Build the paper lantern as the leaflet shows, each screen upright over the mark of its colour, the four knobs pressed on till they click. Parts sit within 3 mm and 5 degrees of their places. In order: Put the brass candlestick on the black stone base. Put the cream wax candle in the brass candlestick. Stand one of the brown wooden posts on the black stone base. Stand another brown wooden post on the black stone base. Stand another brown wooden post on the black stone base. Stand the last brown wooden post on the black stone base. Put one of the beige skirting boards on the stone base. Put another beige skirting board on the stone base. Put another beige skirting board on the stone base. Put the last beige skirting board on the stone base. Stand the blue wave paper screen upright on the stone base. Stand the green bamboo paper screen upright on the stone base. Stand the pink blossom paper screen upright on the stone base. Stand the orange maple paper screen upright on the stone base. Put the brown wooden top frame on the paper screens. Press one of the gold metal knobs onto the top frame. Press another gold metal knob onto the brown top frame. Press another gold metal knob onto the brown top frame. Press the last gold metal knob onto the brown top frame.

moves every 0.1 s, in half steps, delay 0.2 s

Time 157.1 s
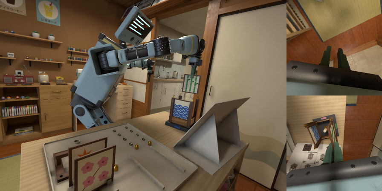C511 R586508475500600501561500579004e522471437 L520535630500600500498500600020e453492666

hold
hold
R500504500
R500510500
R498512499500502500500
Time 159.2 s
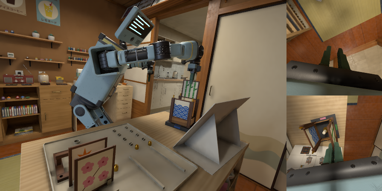C511 R586518474500600501561500579004e523476433 L520535630500600500498500600020e453492666

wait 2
R500522500
R500548500
R500568500e502526489
R500572500
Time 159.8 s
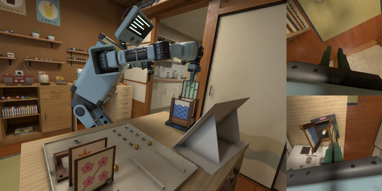C511 R586520474500600500562500579004e523477433 L520535630500600500498500600020e453492666

R498576499
R498576499501500498500
R499566502
R499552502
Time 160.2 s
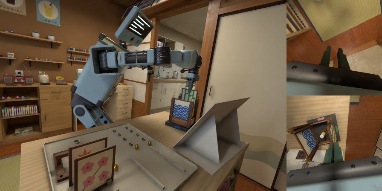C511 R586535474500600500562500579004e523484431 L520535630500600500498500600020e453493666

R500536500
R500524500
R500512500
hold
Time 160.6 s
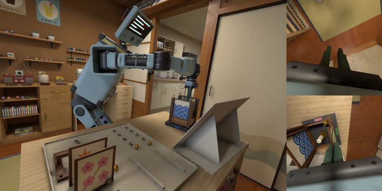C511 R586547474500600500562499579004e523490430 L520535630500600500498500600020e453493666

hold
R500500500
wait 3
R500500500500500500516
hold
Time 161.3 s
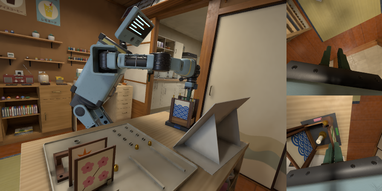C511 R586548474500600501562499579004e523491430 L520535630500600500498500600020e453493666

hold
hold
hold
hold
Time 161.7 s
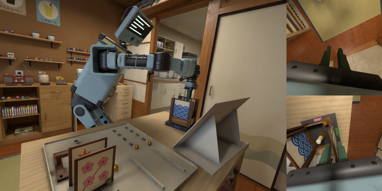C511 R586548474500600501562499579020e523491430 L520535630500600500498500600020e453493666

R500476500
R499450497
R491426488500498500500
R479420473500492500510
R457450443500486500500e468472434
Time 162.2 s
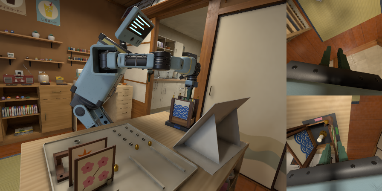C511 R586543474500600501562499579020e523488430 L520535630500600500498500600020e453493666

R438488418500478500500
R429510405499476502500
R426512406499474502500
R427514409499474502500
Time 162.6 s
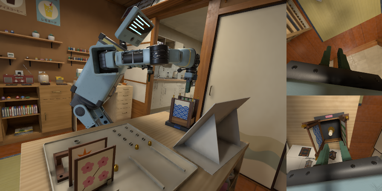C511 R577533463501600501553499585030e516483416 L520535630500600500498500600020e453492666

R428514407500474500500e420508416
R426512406502474501500
R426510406501476503500
R428512407499476502500
